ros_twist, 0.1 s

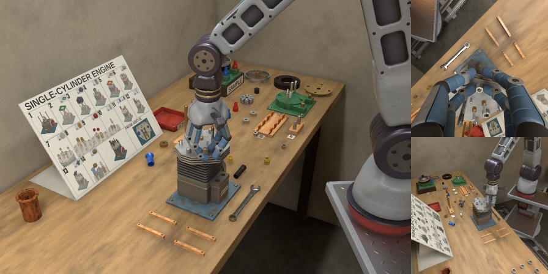R 701 -122 187, 0 0 -100, 95 31 0, 9, tips 18 -13 146, 18 12 146, -18 13 146, -18 -15 146. Base. Camera 752 756 761, -4 -85 -52, -100 5 0

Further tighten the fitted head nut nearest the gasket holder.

twist: {linear: {x: 0.036, y: 0.002, z: 0.005}, angular: {x: 0.25, y: -0.11, z: -2.04}}
gripper: {position: 0.000}
thumb: {thumb_x: 0.000, thumb_y: 0.065, thumb_z: -0.034}
index: {index_x: 0.000, index_y: -0.100, index_z: -0.054}
middle: {middle_x: 0.000, middle_y: -0.094, middle_z: -0.054}
ring: {ring_x: 0.000, ring_y: 0.093, ring_z: -0.048}
cmd_vel: {linear: {x: 0.000, y: 0.000}, angular: {z: 0.00}}
